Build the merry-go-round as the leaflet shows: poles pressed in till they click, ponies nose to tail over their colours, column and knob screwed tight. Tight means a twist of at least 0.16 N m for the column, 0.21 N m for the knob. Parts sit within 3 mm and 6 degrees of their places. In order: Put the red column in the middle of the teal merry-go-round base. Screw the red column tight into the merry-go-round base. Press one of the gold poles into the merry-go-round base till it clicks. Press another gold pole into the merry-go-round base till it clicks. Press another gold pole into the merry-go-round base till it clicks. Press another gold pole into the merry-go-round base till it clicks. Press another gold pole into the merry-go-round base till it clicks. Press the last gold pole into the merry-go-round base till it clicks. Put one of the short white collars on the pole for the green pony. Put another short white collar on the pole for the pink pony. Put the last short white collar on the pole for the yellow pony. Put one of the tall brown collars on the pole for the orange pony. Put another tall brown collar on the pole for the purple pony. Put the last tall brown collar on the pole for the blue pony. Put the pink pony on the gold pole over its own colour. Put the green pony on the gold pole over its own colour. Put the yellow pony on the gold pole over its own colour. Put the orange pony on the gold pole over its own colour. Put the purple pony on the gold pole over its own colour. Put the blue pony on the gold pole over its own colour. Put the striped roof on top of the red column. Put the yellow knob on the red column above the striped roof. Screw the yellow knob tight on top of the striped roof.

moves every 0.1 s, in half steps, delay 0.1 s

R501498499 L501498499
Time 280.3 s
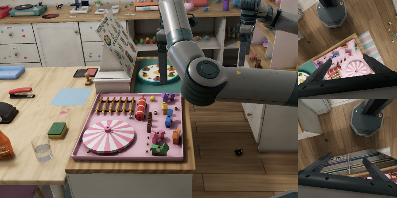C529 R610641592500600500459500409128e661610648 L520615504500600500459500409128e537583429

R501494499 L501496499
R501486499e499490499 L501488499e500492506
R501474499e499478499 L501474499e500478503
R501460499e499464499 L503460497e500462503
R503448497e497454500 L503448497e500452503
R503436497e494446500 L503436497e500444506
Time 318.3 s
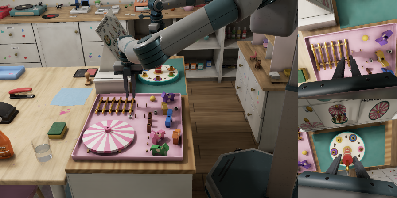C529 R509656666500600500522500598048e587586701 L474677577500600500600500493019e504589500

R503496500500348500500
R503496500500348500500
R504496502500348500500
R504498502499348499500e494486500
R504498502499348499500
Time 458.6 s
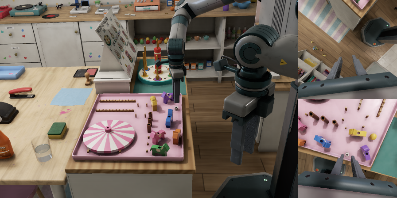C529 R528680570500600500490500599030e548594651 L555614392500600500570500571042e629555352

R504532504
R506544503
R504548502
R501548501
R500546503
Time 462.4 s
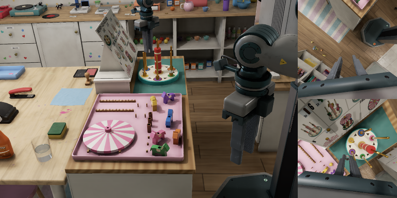C529 R496644643501600499577500564017e573563676 L554614392500600500570500571042e629555352

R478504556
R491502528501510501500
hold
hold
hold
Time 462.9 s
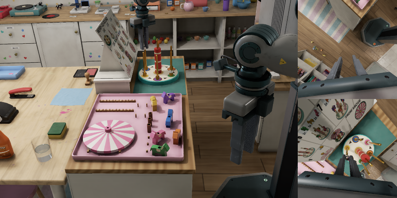C529 R491645655500600499585500552017e572564676 L554614393500600500570500571042e629555352

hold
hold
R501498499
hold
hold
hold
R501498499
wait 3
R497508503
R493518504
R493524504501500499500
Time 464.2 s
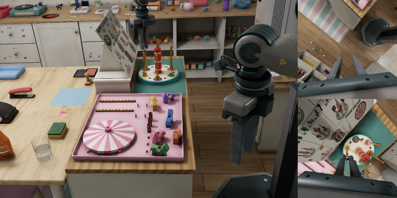C529 R490646655500600500586500552017e572564676 L555614393500600500570500571042e629555352

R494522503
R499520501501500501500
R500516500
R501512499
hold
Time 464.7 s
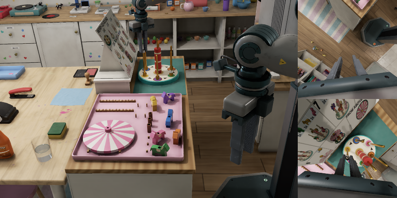C529 R489650656501600500586499552017e570566675 L554614393500600500570500571042e629555352

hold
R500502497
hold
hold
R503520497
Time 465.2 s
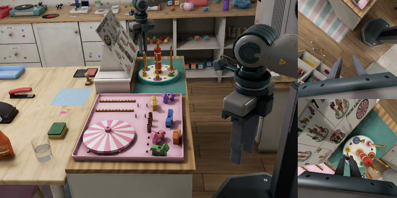C529 R489652656500600500586500552017e570566675 L554614393500600500570500571042e629555352

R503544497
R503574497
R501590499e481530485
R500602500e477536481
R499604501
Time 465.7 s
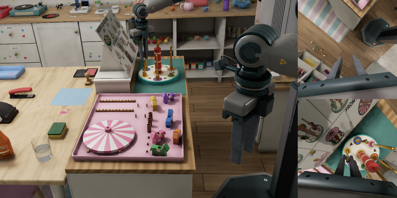C529 R489661656500600500586499552017e569569673 L555614393500600500570500571042e629555352

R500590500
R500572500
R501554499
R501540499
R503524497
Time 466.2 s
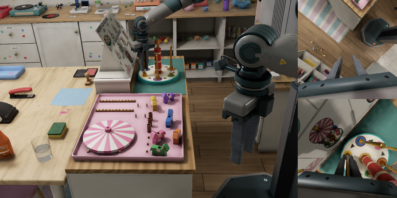C529 R489679656501600500586499552017e565576670 L555614393500600500570500571042e629555352

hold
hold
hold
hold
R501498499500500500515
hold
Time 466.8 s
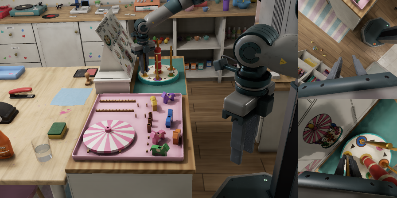C529 R489682656500600501586500552017e565578669 L555614393500600500570500571042e629555352

hold
hold
R501484501
R501460501
R501426501
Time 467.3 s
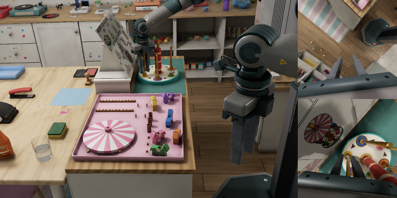C529 R489681655500600501586500552032e565578669 L554614392500600500570500571042e629555352

R503394500
R503370500
R500354500
R503362483499500499503
R508382456
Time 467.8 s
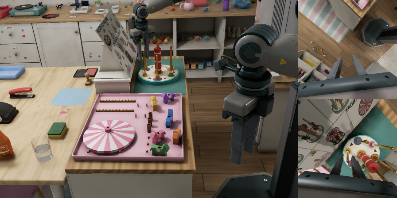C529 R489661656499600501586500552032e569569674 L555614393500600500570500571042e629555352

R512414423499498499495
R512446393e478490491
R512474373
R513494362501498499500
R513508359501496499500
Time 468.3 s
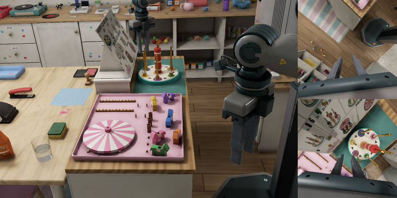C529 R490644640500600500585500552030e568565674 L555614392500600500570500571042e629555352

R513520359
R514528360499496499500
R517532360
R518534362e435536446
R516534362499496501500
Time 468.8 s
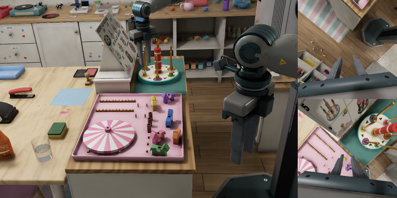C529 R493649609501600501584499554030e557571666 L554614392500600500570500571042e629555352

R514534363
R516534362
R516534362499496499500
R514534360
R513538362500496500500
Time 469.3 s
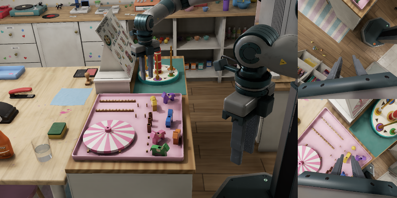C529 R495656583500600501583499556030e543580653 L555614392500600500570500571042e629555352

R510542362e438548399
R508552369499498501500e447548399
R506566384499498501500
R507576414
R506576448499498501500
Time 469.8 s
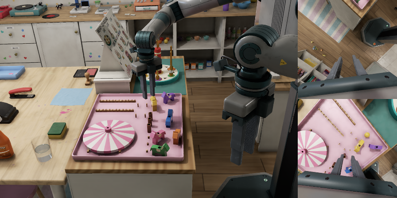C529 R497666556501600501582499558030e532590633 L554614392500600500570500571042e629555352

R506560478
R504536493
hold
hold
hold
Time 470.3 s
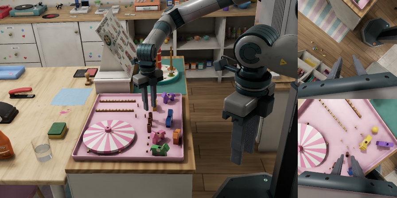C529 R497677549500600500581500558030e531596627 L555614392500600500570500571042e629555352

hold
hold
hold
R501498504
R503498506
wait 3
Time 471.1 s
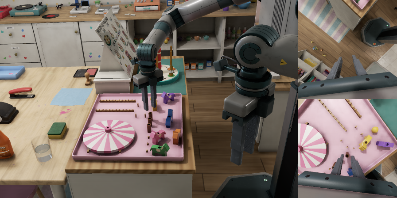C529 R497677550500600500581500558030e531596627 L555614392500600500570500571042e629555352

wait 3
R503514500
R504530496
R504544496
R506550497
R504548502
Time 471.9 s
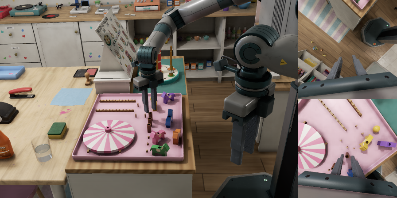C529 R498680549500600500581500558030e532598626 L555614392500600500570500571042e629555352

R503542503
R501528501
hold
R500504503
hold
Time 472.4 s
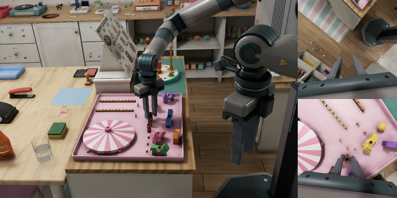C529 R498688549500600500581499558030e533602624 L555614392500600500570500571042e629555352

R501500501500500500470
hold
hold
hold
hold
hold
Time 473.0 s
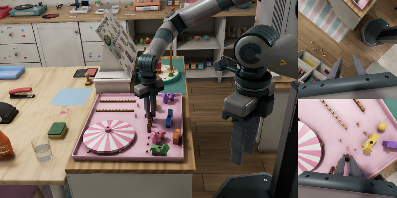C529 R498689549500600501581499558017e533602624 L555614392500600500570500571042e629555352

R501472501
R501444501
R501408507e484454518
R504386513e484444526
R507380534e492436544
R512390560
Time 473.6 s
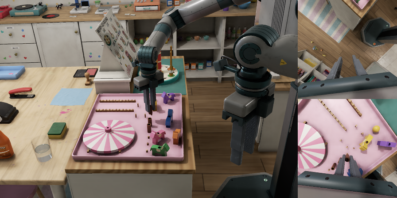C529 R498677550500600500581500558017e531597627 L554614392500600500570500571042e629554352

R521414590499498499500
R529434613
R536448626500496500500
R537452630
R538452634501496499500
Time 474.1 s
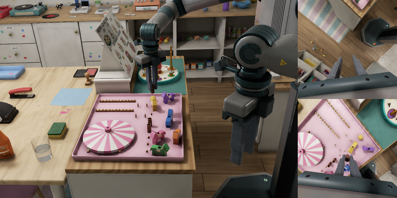C529 R502659567500600500581501559017e538585644 L554614392500600500570500571042e629554352

R537452636
R534452635e588438593
R534456635501498499500e592432589
R535458637500496500500e598434581
R537460636
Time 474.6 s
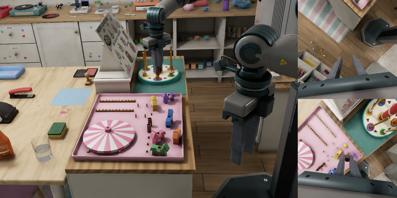C529 R508651591500600500580500561017e555574665 L555614392500600500570500571042e629555352

R540462636
R541466634500498500500
R542470639501498499500
R545476641501496499500
R545484641
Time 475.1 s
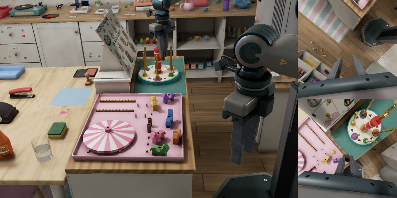C529 R516643621500600500578500562017e578561679 L555614392500600500570500571042e629555352

R544492643
R539498641500498500500
R538500640
R537502638501496501500
R537502636
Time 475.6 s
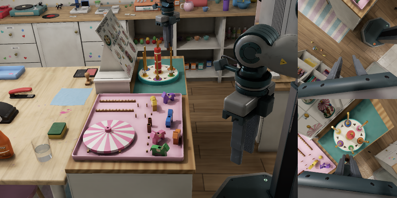C529 R524642650500600500577500564017e598551685 L555614393500600500570500571042e629555352

R532502616
R525500591
R517500556
hold
hold
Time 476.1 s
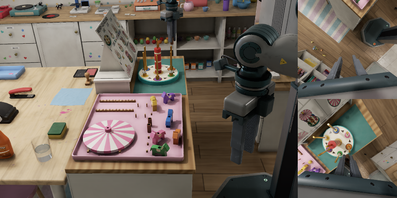C529 R530642672500600500576500565017e608544686 L555614393500600500570500571042e629555352

R503498503
hold
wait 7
R501498499
R502498496
hold
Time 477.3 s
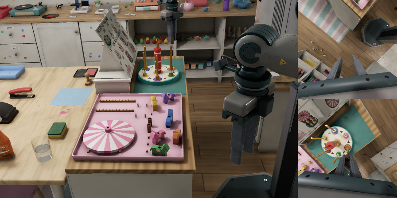C529 R530642673500600501576500565017e609544686 L555614393500600500570500571042e629555352

R502498496500498500500
R501498499
hold
hold
hold
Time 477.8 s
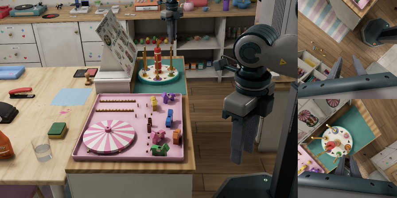C529 R530642673500600501575500566017e609544686 L555614393500600500570500571042e629555352

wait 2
R497508508
R492516518
R492522518
R497522514
R498520507
R501518504
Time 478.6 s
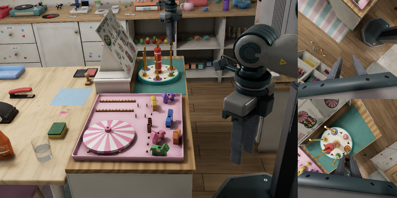C529 R529645675500600500575500566017e607545686 L554614393500600500570500571042e629555352

R501512501
hold
hold
hold
hold
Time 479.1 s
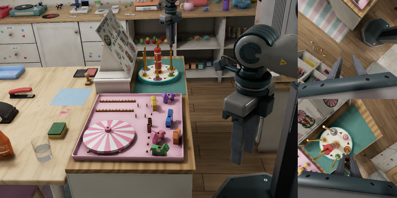C529 R529648676500600500575500566017e606546685 L555614392500600500570500571042e629555352

hold
R503522500
R504546499
R506572497
R506588497
R504598499
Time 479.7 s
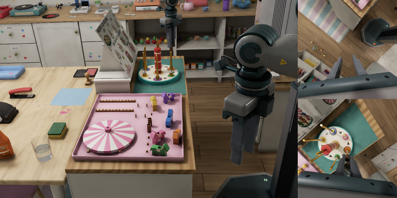C529 R529652675500600500575500566017e604548685 L555614392500600500570500571042e629555352

R504602499
R503590500
R503574500
R503554500
R503540503
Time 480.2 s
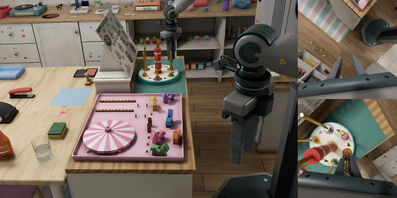C529 R529673675500600500575500566017e597555684 L554614393500600500570500571042e629555352

R503524503
hold
hold
hold
R503500500500500500515
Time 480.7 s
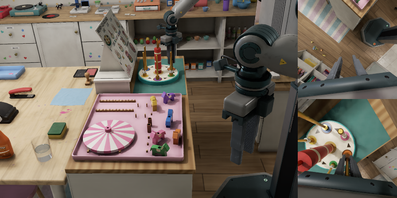C529 R529678675500600500575500566017e595557684 L555614392500600500570500571042e629555352

hold
hold
hold
R500492500
R499472499
R499444499
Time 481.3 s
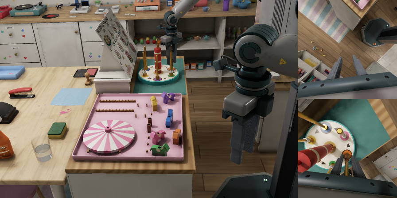C529 R529678676500600500575500566032e595557684 L554614393500600500570500571042e629555352

R499406499
R501376499
R503358497e552456509 Le499504501
R502356487499500499503
R494388450
